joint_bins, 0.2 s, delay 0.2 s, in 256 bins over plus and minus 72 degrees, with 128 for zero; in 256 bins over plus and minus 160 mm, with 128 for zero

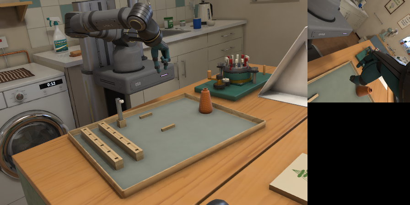R joints 84 74 95 99 -36 90 -87, 390 -89 1020, 0 2 -100, -23 97 2, 17, tips 12 19 104, 13 60 105, 6 37 62. Torso joints 588. Base. Camera 1102 -728 1264, -72 59 -36, 66 75 -9

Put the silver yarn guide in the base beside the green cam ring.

130 129 125 115 126 132 123 54 128 128 128 128 128 128 128 128 128 128 128 128 128
